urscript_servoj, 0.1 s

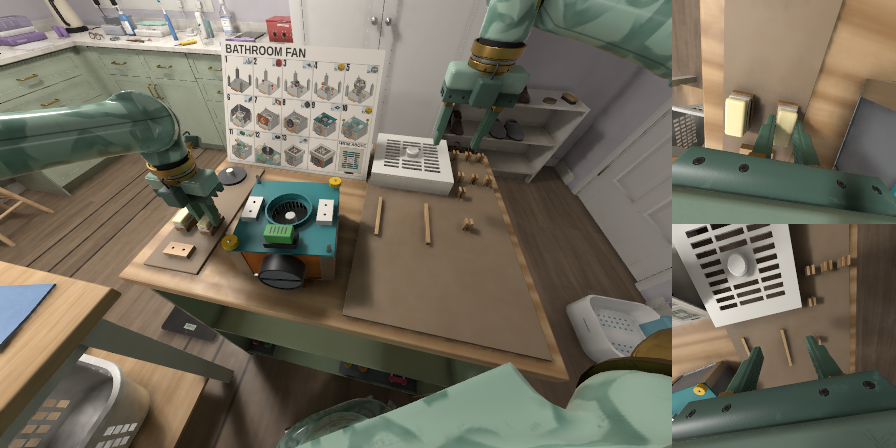R joints 129 61 -102 95 -120 124 20, 509 -369 1033, 0 0 -100, -49 -87 0, 60. L joints 114 27 -109 84 129 -93 53, 576 150 897, 0 1 -100, -47 -88 -1, 23. Torso joints 235. Base. Head -17 50. Camera 185 -23 1264, 61 -19 -77, -29 -96 0
servoj([2.2538, 1.0715, -1.7863, 1.6615, -2.0909, 2.1667, 0.3418]) # right
rq_move(116) # right
servoj([1.9873, 0.4722, -1.8997, 1.4596, 2.2590, -1.6296, 0.9337]) # left
rq_move(201) # left
set_torso([0.235])
set_base([0.000, 0.000, 0.0000])
set_head([-0.2957, 0.8739])

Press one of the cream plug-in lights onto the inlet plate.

servoj([1.9994, 0.4714, -1.8963, 1.4556, 2.2756, -1.6436, 0.9353]) # left
rq_move(255) # left
